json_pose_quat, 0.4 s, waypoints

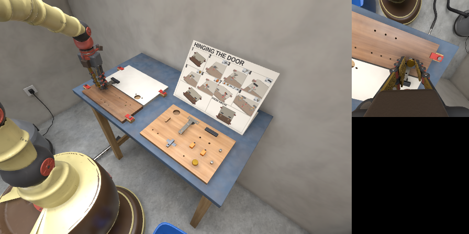R 460 297 41, 0 0 -100, -38 93 0, 29. Base. Camera 127 -486 642, 52 40 -76, 63 -78 2
{"arm": {"position": [0.460, 0.297, 0.041], "rotation": [0.001, 0.193, -0.981, -0.001], "gripper": 0.029}, "base": [0.000, 0.000, 0.000]}

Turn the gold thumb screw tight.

{"arm": {"position": [0.460, 0.298, 0.041], "rotation": [0.002, 0.192, -0.981, -0.001], "gripper": 0.000}}
